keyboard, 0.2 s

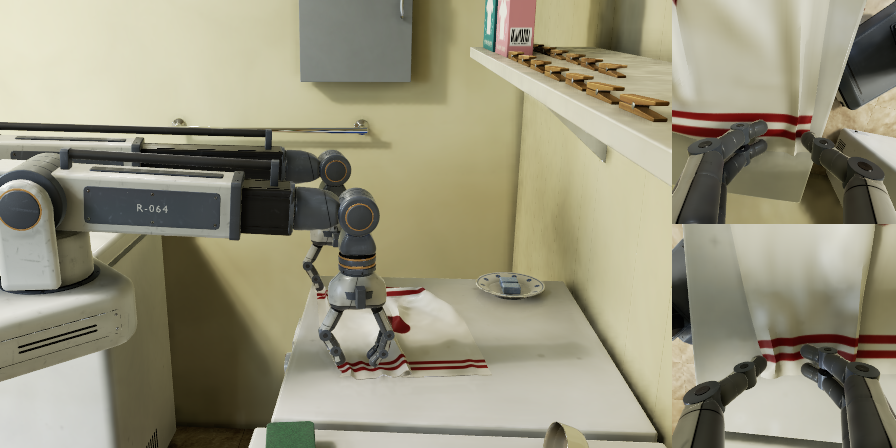R 31 545 1082, 0 100 0, 99 0 12, 36, tips 0 -27 145, 12 26 147, -12 26 147. L -10 547 1410, -1 100 -1, -100 -1 -8, 36, tips 0 27 145, 12 -26 147, -12 -26 147. Camera 575, 0 28 96, 100 1 0

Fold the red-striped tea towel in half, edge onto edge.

R> d1 f9 q1 L> a1 f8
